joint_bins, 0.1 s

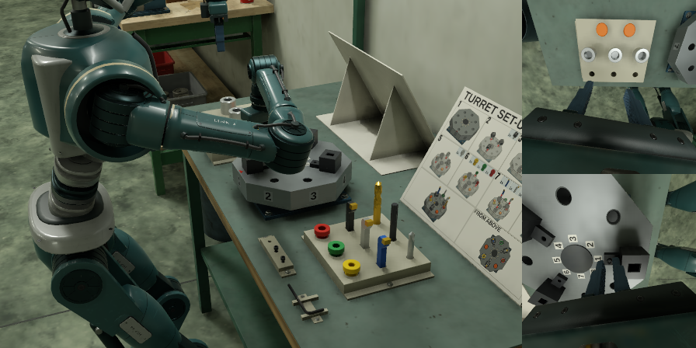R joints 73 17 -77 102 75 -100 161, 401 -11 116, 0 0 -100, -98 -18 0, 14. L joints 103 71 -82 106 100 -108 24, 405 360 281, 0 0 -100, -22 -98 0, 54. Torso joints 406. Base. Camera -49 -1308 798, 28 84 -47, 94 -34 -4

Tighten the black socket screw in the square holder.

141 131 127 132 142 128 128 60 129 128 128 128 128 127 128 124 127 128 128 128
